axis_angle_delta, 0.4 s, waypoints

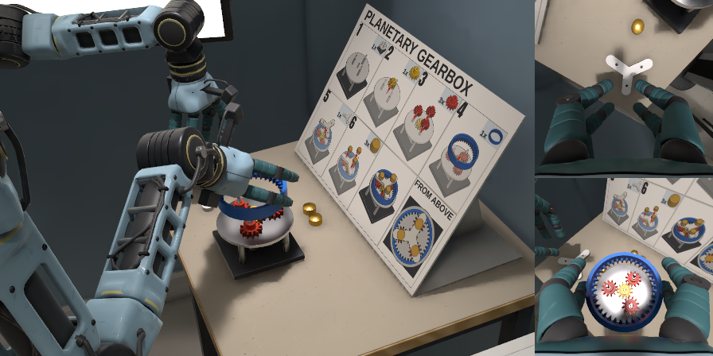R 451 24 132, 64 39 -66, 52 -85 0, 100, tips 19 -58 131, 19 58 131, -19 60 130, -19 -60 131. L 443 208 92, 3 -7 -100, -89 -45 0, 27, tips 19 21 131, 19 -22 131, -19 -22 131, -19 22 131. Base. Camera 116 -762 763, 33 73 -59, 89 -46 -7

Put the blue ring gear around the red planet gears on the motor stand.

right position: 0.1 0.0 -0.5; rotation: -0.32 0.95 0.02 1.2; gripper: 10.0; thumb: 0.0 0.0 0.0; index: 0.0 0.0 0.0; middle: 0.0 -1.9 0.3; ring: 0.0 1.8 0.3
left position: 0.0 0.0 0.0; gripper: 2.7; index: 0.0 0.0 0.0; middle: 0.0 0.0 -0.1; ring: 0.0 -0.1 -0.1
base: 0.0 0.0 0.0
